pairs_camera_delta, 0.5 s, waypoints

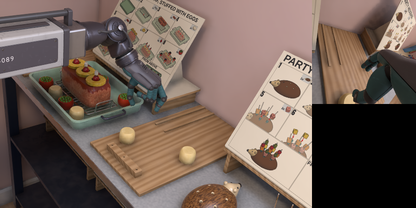R -31 0 1148, -12 88 47, 97 19 -12, 58, tips 15 11 122, 23 84 123, 7 84 123, -8 32 78, -18 32 70. Base. Camera 731, 12 -85 -52

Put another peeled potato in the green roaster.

position x=+63 y=+27 z=-24 rotation rx=+4.6 ry=-26.6 rz=-17.7 grip=+1 thumb thumb_x=+0 thumb_y=+0 thumb_z=+0 index index_x=+0 index_y=+0 index_z=+0 middle middle_x=+0 middle_y=+0 middle_z=+0 ring ring_x=+0 ring_y=+0 ring_z=+0 little little_x=+0 little_y=+0 little_z=+0 | base forward=+0 left=+0 turn_left=+0.0
